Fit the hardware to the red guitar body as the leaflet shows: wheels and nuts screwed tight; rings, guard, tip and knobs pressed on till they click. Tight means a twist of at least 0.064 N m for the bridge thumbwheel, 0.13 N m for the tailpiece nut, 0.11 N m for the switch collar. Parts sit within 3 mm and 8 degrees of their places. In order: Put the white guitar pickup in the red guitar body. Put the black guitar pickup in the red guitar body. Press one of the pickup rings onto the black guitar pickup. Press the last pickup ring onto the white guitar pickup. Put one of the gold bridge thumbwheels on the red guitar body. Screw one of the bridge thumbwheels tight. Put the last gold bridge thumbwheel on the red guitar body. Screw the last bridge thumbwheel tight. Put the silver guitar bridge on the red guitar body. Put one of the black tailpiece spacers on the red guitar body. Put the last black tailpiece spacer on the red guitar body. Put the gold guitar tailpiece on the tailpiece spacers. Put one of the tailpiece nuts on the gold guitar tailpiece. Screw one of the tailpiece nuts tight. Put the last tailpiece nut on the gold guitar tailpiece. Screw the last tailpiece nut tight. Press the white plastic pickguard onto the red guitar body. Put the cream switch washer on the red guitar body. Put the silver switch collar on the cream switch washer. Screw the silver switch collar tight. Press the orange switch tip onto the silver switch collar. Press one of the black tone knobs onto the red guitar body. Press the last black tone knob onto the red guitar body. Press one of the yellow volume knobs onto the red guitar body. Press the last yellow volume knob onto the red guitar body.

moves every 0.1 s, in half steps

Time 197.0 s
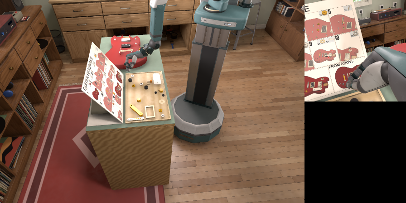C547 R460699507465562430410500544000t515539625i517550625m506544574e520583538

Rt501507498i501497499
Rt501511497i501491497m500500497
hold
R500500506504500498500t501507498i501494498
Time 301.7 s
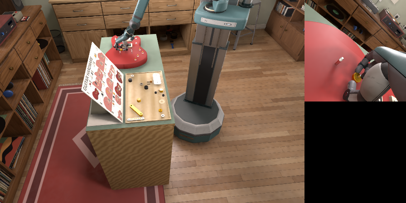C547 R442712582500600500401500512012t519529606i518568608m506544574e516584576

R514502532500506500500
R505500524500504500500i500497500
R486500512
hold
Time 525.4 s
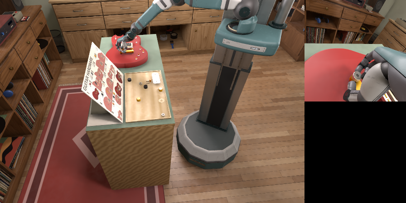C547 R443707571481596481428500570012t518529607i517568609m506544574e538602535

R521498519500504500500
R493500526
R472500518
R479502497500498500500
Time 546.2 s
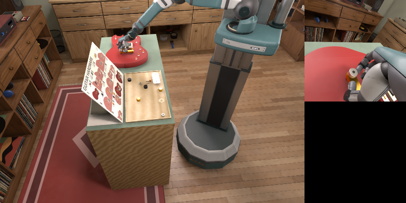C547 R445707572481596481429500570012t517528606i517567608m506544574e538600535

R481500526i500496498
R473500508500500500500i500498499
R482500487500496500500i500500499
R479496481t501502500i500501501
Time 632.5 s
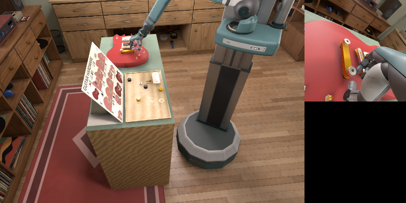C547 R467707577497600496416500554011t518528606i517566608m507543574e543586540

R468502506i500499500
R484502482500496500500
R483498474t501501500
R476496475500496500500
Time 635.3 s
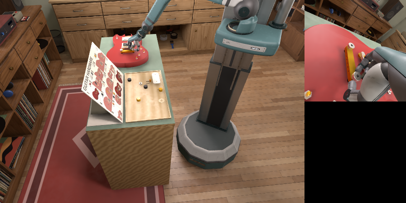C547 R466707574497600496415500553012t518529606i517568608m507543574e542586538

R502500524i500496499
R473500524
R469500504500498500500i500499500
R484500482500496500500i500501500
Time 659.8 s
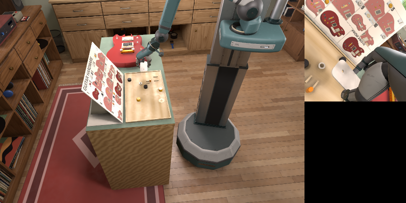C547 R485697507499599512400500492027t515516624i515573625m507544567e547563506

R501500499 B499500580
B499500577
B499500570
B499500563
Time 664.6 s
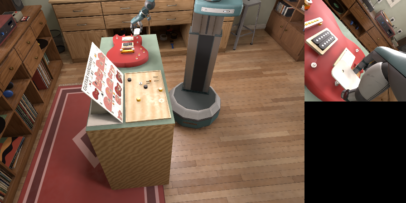C547 R469697629500599512400500500027t515516624i515573625m507544567e530563620

R501510484500496500500 B500500500
R503520467500492500500
R504530455503488500500
R505532450501488501500
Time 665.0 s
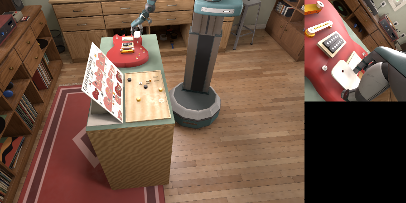C547 R469701622499599513400500494027t515516624i515573625m507544567e529565618

R505526459501490501500
R503518470500492500500
R501510484
hold
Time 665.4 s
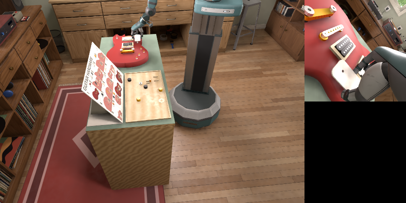C547 R470705617499599513401500490027t515516624i515573625m507544567e526568614

hold
hold
R500504497499500501500
R500510494499502501500
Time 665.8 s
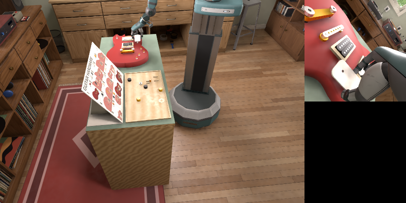C547 R470705617498599513400500490027t515516624i515573625m507544567e526569614

R498514496
R499514499
R500510500500500500500
hold
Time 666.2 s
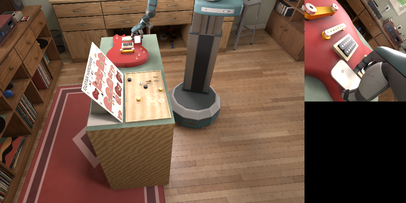C547 R470708616498599512400500491027t515516624i515573625m507544567e525571614

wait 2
Rt500503500i500497500
Rt501500500i500499500
Rt500498500i500502500
Rt500496500i500504500
Rt500494500i500508500m500500502
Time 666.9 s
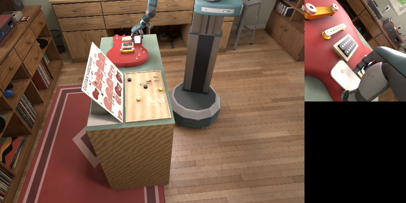C547 R470708616498599512400499491032t515513624i515576626m507544567e525571614

Rt500497500m500500504
Rt501500500i500504500m500500505
Rm500500505
Rt500501500
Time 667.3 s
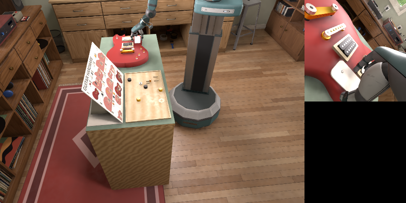C547 R470708616498599512400499491036t515512624i515582626m507544573e525571614

hold
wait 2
R500484500
R506470500
R523472505500502500500m500500501
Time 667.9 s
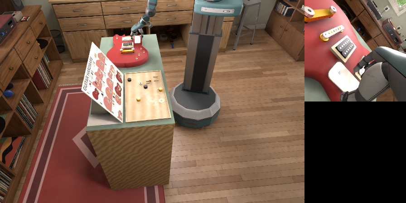C547 R470705616498599512400499491036t515512624i515582626m507544574e526568614

R540488510
R543504510500504497500
R534512507
R520516505
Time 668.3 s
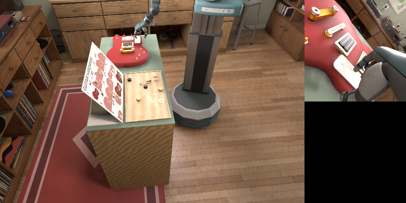C547 R477704618499599512400500493036t515512624i515582626m507544575e528566615

R509514502
R501508501
R500506500500500500500i500499500
hold
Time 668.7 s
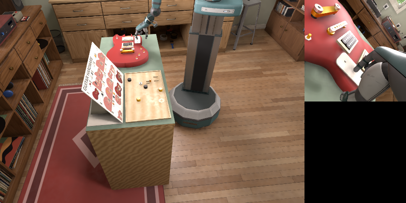C547 R478706618499599512400500493036t515512624i515581626m507544575e527567615

hold
hold
R501494501
R501486501
R499482501
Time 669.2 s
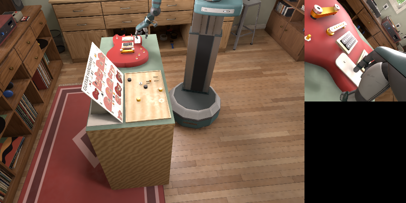C547 R478705618499599512400500493036t515512624i515581626m507544575e528566615

R500484500
hold
R500498500
hold
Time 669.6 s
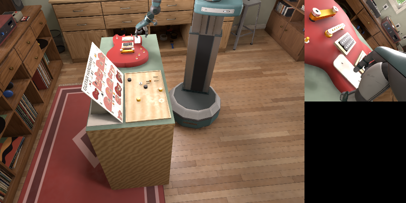C547 R478703618499599512400500493036t515512624i515581626m507544575e529564615

hold
Ri500501500
Rt500498501i500504501
Rt500490501i500512500
Rt500482500i500519499
Rt500480498i500519497
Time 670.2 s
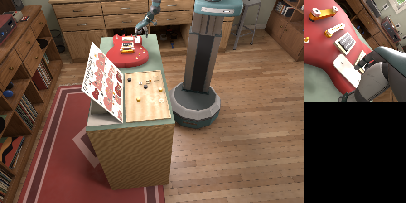C547 R478703618499599512400500493051t515502625i515593626m507544575e529564615

Rt500485498i500513498
hold
hold
hold
hold
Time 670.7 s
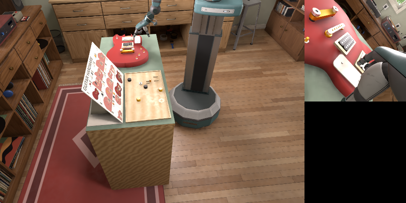C547 R478703618499599512400500493072t515488623i515606624m507544575e529564615

hold
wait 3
R504488481500494500500t500508502i500492502
R508476459501488501500t500516501i500482499
R514478426504478501500t500515500i500484498
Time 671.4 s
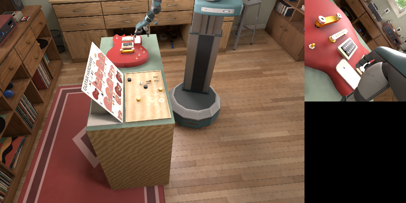C547 R479700613498599513401500487054t515499625i515592625m507544575e530562613

R519492400504472501500t500511496i500488491
R520502387504468501500t500509490i501488484
R521508383504466501500t501511484
R522510382504466501500t501508488i501497493
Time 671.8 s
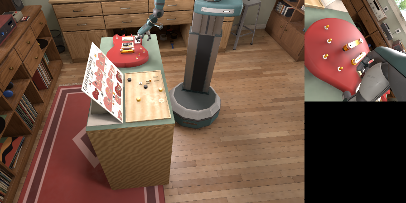C547 R483700594494599516405500467035t516511615i516578610m507544575e531561600

R522510382504466501500t500504492i500499498
R521510380504466501500t499501500m500500499
R522510382503468503500t500503500i501496498m500500498
R524512380501468501500t500502498i500499499m500499500
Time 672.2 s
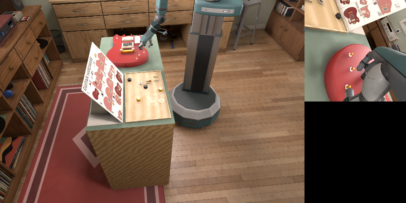C547 R487702567489598517418500443028t516516609i516575607m507544573e533563586

R524510380503468503500t501505497i501497499m500500499
R524510380503468503500t500500498i499502500m500500501
R524510380503468503500i500502501
R525510382502470504500
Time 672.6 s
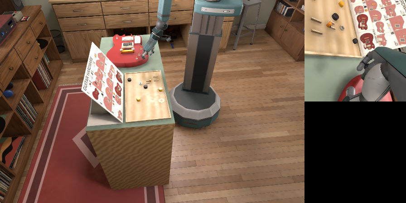C547 R491704544483597516433501426028t516518606i516577607m507544574e537567572

R524510383502470504500
R525510384502472504500
R524510383502472504500
R526510383502474504500
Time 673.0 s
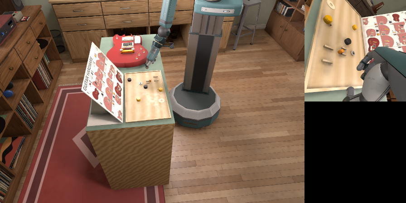C547 R495706520477596514449500414028t516517606i516577608m507544574e542571560

R525510382502474504500
R525510384502474504500
R525510384502476504500
R525510384500476506500
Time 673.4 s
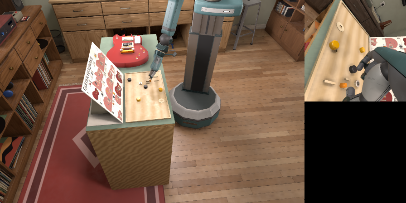C547 R500709497472595511465501406028t516517606i516577608m507544574e548578550

R525510384500478506500
R525510384500478506500
R525510384500478506500
R524512389500480506500
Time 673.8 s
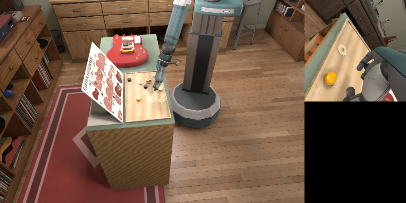C547 R504711473467594507481501402028t516517606i516577608m507544574e553587542

R523514396499482504500
R518518421499486504500
R513518447
R509512473499496501500
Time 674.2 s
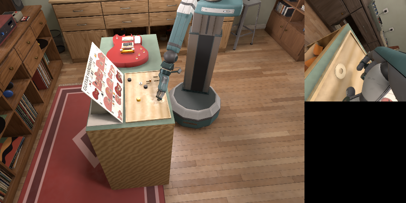C547 R507714458464593505489501401028t516517606i516577608m507544574e557599537

hold
R501500499
hold
R501502499
R513514495500498500500
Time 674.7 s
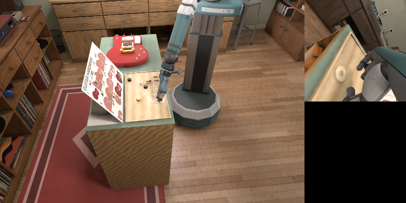C547 R507715458464593504489500401028t516517606i516577608m507544574e558600536

R522526491500496500500
R518534492
R507532495
R501522501
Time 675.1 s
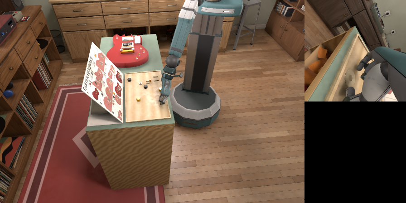C547 R510721456464593504491500400028t516517606i516577608m507544574e559606535

hold
hold
hold
Rt501505500i500495500
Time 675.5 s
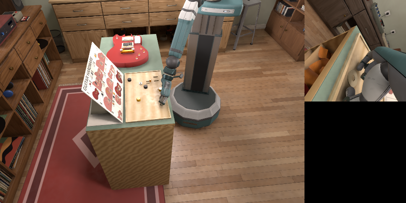C547 R510721456464593503491500400028t516517606i516577608m507544574e559607535

hold
Ri501495500
Rt500502500i500495500
Ri500495500
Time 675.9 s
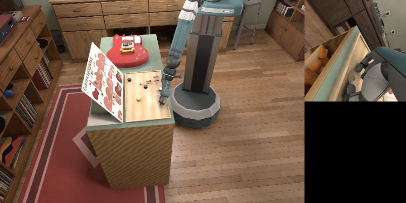C547 R510722456464593503491500400020t517522607i517570608m507544574e559607535

Rt500501500i500495500
Rt500496500i501495500
Rt500496500i500498500
Rt500502499m500500499
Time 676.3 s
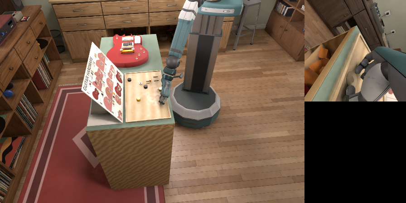C547 R510722456464593503491500400020t516519607i517566608m507544574e559607535

Rt500506499i500498499m500500497
hold
Rm500500497
Rm500500497
Rt500501499i500497499m500500497
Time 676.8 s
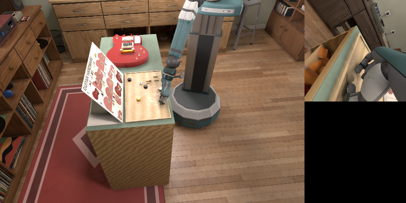C547 R510721457464593503491500400017t517523607i517568608m507544570e559607535

Rm500500497
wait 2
R500500500
R499498499
R499494499
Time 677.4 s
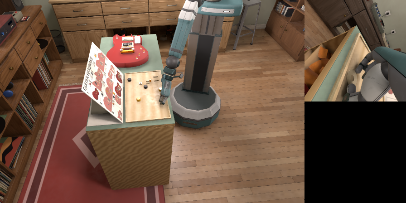C547 R510721456464593503491500400018t517523606i517568608m507544567e559607535

R500490500
R500486500
R500486500
hold
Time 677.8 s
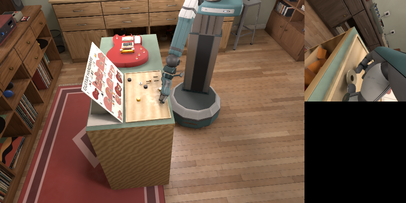C547 R510719456464593503491500400018t517523606i517568608m507544567e559604535

hold
hold
R495480512500502500500
R487460526500504500500
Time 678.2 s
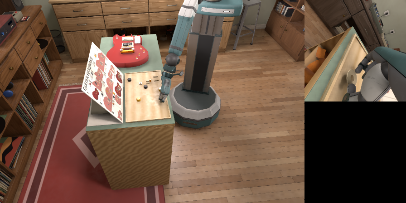C547 R510718457464593504491500400018t517523606i517568608m507544567e559602536

R474454555500508500500
R462462579500512500500
R451474597500516500500
R447484601501518499500
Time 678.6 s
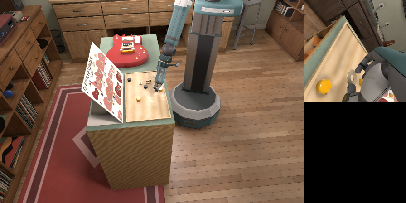C547 R502709474464593506481499402018t517523606i517568608m507544567e554589541

R448490604501518499500i501496498
R446490605501518499500t500502499
R446490605500518500500i501495498m500500499
R446490605500520500500
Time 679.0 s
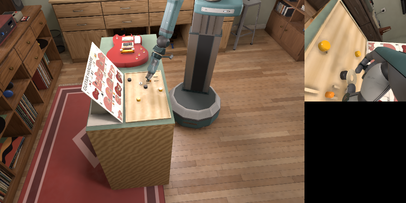C547 R491707495466593511468499405018t517523607i517568608m507544567e547581549

R446492605501520499500m500501498
R445492604501520499500
R446492605500520500500t499502499i501496499
R445490607500522500500
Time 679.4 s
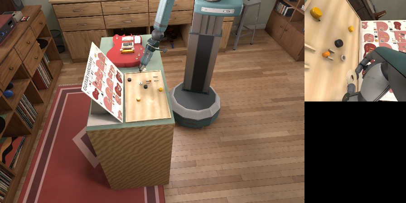C547 R481705516468593516454500411018t517523607i517568608m507545565e540577558

R445490607500522500500t499501499m500499501
R446490605501522501500i500496498
R448492607501522501500m500499502
R448492607501522499500
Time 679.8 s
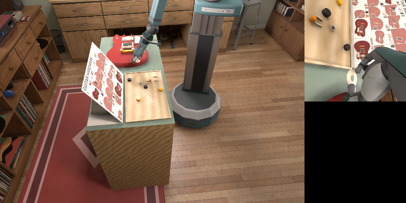C547 R471704538471593521441499419018t517523607i517568608m507544567e534574569

R448490607501522499500
R448490607500522500500
R448492607500522500500
R448492607500522500500
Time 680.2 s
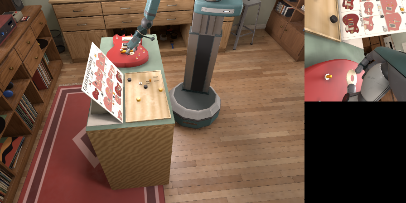C547 R460702559475594525429500430018t517523607i517567608m507544567e529573581

R448490607501522501500
R448490607501520501500
R448490607500520500500
R449492608500522500500t500502499
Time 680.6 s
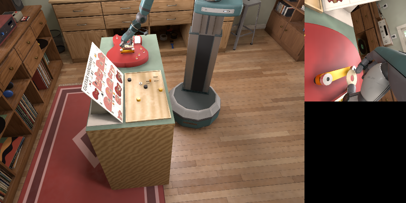C547 R450700580479594529419500441018t517523607i517568608m507544567e526573592

R450490607500520500500i501495498m500501499
R449490605500520500500m500501498
R449490605500518500500t499503499
R450492607500518500500i501496498
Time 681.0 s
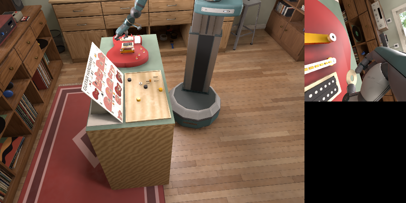C547 R440698602484594531412500453018t517523607i517568608m507545565e523575603

R450492607501518501500m500500499
R449494605501518501500
R452506602500516500500
R456516592500514500500
